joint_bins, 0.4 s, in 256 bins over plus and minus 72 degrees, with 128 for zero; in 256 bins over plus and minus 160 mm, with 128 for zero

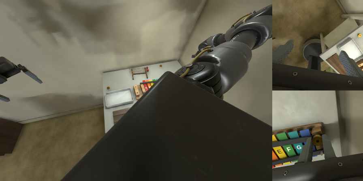R joints 49 106 -105 81 -37 18 -72, 106 -779 84, -1 0 -100, -58 -81 0, 23. L joints 117 6 -109 71 -84 30 152, 589 102 373, 0 0 -100, 0 -100 0, 110. Torso joints 786. Base. Head -49 57. Camera 96 -52 689, 36 -41 -84, -75 -66 0

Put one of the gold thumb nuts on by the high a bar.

138 129 123 127 122 126 189 41 128 128 128 128 128 128 128 255 128 128 128 128 128 128
